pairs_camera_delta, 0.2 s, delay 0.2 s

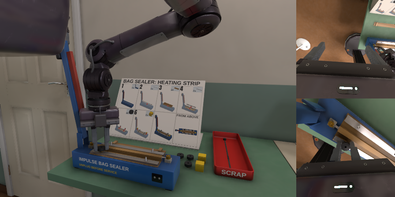R -147 149 585, 0 98 19, 95 -6 30, 23. L -388 -208 780, 0 98 18, 94 6 -33, 110. Base. Camera 341, 0 -98 -18

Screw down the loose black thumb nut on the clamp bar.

R: position x=+0 y=+0 z=-1 rotation rx=-0.2 ry=+13.1 rz=+2.4 grip=-3 | L: position x=+0 y=+1 z=-1 rotation rx=+0.0 ry=+0.0 rz=+0.1 | base forward=+0 left=+0 turn_left=+0.0
